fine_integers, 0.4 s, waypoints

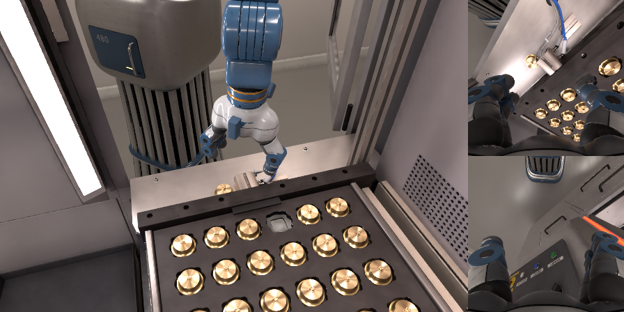R 446 34 404, 0 0 -100, 0 100 0, 115, tips 0 -72 116, 15 70 117, -15 70 117. L 419 546 206, 1 -6 -100, -3 100 -6, 81, tips 0 53 116, 15 -51 117, -15 -51 118. Camera 790 748 596, -63 -37 -68, -49 87 -2
44643,3354,40384,12,-31408,7,11460,0,-7162,11576,1531,7044,11744,-1531,7044,11744,41926,54583,20563,-395,31340,-933,8140,0,5263,11585,1544,-5137,11743,-1540,-5138,11766

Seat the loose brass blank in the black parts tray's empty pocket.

44658,3356,40377,12,-31413,3,11460,0,-7162,11576,1532,7043,11744,-1532,7043,11744,40306,49935,19692,6663,30740,-741,8115,0,5222,11610,1547,-5148,11735,-1539,-5149,11758
